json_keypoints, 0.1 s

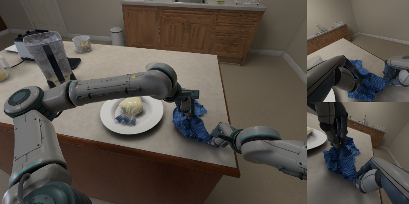R 496 73 930, -9 32 -94, 97 26 -1, 0, tips 17 49 121, 21 61 122, 5 45 122, -12 47 119, -28 52 107. L 505 171 1003, 1 -35 -94, -99 -15 4, 0, tips 15 -43 123, 21 -56 121, 4 -50 124, -13 -49 119, -28 -55 107. Camera 117 49 1418, 59 44 -68, 59 -81 0
{"right": {"points": [507.0, 35.1, 1043.2, 486.4, 70.7, 930.0, 505.7, 75.9, 929.9], "thumb": [16.7, 48.6, 120.6], "index": [20.5, 61.1, 122.4], "middle": [4.5, 44.8, 121.6], "ring": [-12.0, 47.4, 119.0], "little": [-27.9, 51.6, 106.6]}, "left": {"points": [503.1, 212.7, 1115.0, 494.8, 169.5, 1002.9, 514.5, 172.5, 1002.1], "thumb": [15.1, -42.5, 123.0], "index": [20.6, -56.3, 121.4], "middle": [3.6, -50.2, 123.9], "ring": [-12.9, -48.8, 119.0], "little": [-27.6, -54.8, 107.1]}}

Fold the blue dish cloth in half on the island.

{"right": {"points": [507.1, 35.1, 1041.7, 486.2, 71.0, 928.7, 505.6, 76.2, 928.6], "thumb": [17.1, 58.8, 115.0], "index": [20.2, 54.2, 120.8], "middle": [4.7, 43.1, 120.1], "ring": [-12.5, 49.5, 118.9], "little": [-27.8, 51.5, 106.8]}, "left": {"points": [503.3, 212.8, 1114.9, 495.0, 169.6, 1002.8, 514.7, 172.6, 1001.9], "thumb": [15.1, -46.8, 122.2], "index": [20.6, -53.5, 120.7], "middle": [3.9, -46.8, 122.9], "ring": [-12.8, -47.7, 118.9], "little": [-27.6, -50.8, 106.2]}}
